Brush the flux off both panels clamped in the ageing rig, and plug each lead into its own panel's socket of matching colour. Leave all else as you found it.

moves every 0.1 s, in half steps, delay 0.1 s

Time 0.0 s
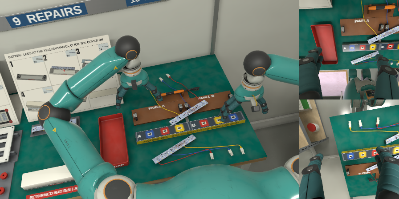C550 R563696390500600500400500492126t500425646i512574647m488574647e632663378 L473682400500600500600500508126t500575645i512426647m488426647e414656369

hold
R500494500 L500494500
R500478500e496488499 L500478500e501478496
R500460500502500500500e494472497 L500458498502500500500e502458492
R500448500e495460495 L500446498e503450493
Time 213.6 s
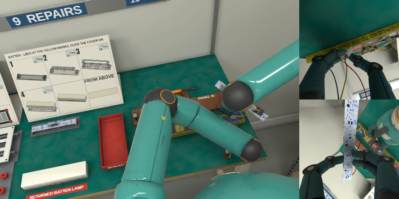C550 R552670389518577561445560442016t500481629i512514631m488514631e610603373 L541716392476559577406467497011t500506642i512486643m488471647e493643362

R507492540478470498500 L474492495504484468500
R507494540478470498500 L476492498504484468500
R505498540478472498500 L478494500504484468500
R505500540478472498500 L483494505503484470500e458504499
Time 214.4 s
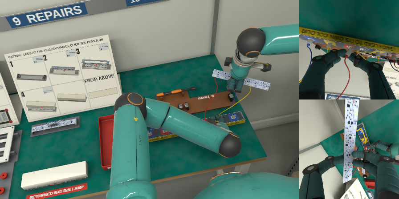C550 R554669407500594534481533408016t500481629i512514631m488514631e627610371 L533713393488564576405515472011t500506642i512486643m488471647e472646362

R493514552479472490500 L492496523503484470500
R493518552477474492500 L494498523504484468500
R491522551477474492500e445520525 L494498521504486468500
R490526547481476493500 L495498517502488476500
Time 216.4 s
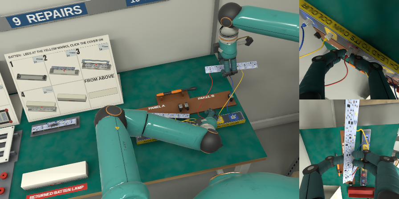C550 R551677426505600506518505402016t500481629i512514631m488514630e609619379 L530718401504562578419547466010t500506642i512486643m488471647e458654359

hold
L500506498
L500510498
L500512498
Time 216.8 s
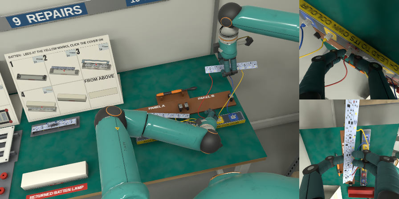C550 R551677426505600506518505402016t500481629i512514631m488514630e609619379 L530718401504562578419548466010t500505642i512486643m488471647e458655358

L500512500
L500512498
L500512498
L500512498
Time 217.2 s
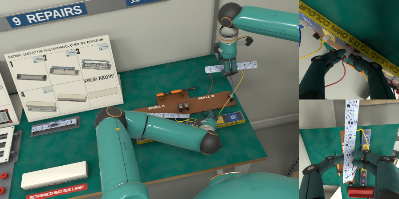C550 R551677426505600506518505402016t500481629i512514631m488514630e609619379 L530719401504562578419548466009t500504641i512485643m488471647e458656358

hold
hold
L500504498t500516504i500492503m500506500
L500502498t500531505i500482504m500499500
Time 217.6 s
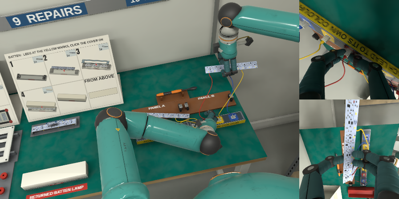C550 R551677426505600506518505402016t500481629i512514631m488514630e609619379 L530720401504562578419548466009t500504641i512485644m488471647e458656358

L500500498t500536505i500479504
L498500498t500539503i500487501m500496500
R498500502 L494504497t500536502i500497500
L492506497t500534501i500503499
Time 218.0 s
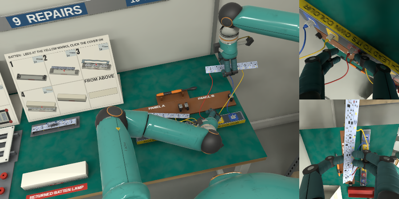C550 R551677426505600506518505402016t500481629i512514631m488514630e609619379 L531717401504561579419548467038t500524642i512466647m488470647e458655359

L494508489t500530502
L496510477t500527502
L498508463t500524502e506504503
R498502500498500500500 L503506450e508504503
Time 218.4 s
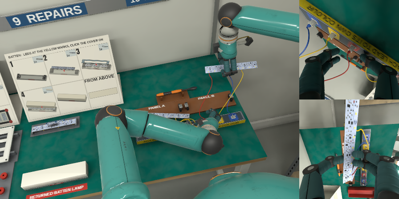C550 R551677426505600506518505402016t500481629i512514631m488514630e609619379 L531715398504561579418548467050t500536644i512469647m488470647e458654359

R491516503494506501500 L506500432t500518502e512510502
R481534505492512501500 L506494422496500497500t500515502e512510500
R473558505486518500500 L492474440498510498500t500488501
R464570508482524501500 L475466459498522502500t500479500
